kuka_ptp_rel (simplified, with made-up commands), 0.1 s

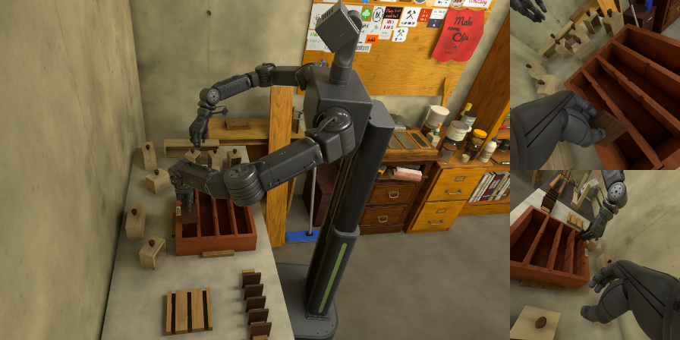R joints 61 50 -75 93 92 -51 -36, 526 -164 230, 0 0 -100, 36 93 1, 30, tips 13 18 105, 20 61 105, 5 61 105, -8 34 55, -18 33 50. L joints 70 32 -97 75 90 -57 -39, 524 145 144, -10 34 -93, -16 92 36, 4, tips 12 -30 104, 20 -46 105, 5 -47 106, -8 -36 47, -18 -35 43. Torso joints 942. Base. Camera 338 1079 1068, -3 -79 -61, -100 -2 9

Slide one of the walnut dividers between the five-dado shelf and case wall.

R: GRIP(30.4)
L: PTP_REL {A1 -0.05, A2 -0.15, A3 -0.05, A4 -0.37, A5 0.15, A6 0.07, A7 -0.26}
L: GRIP(0.0)
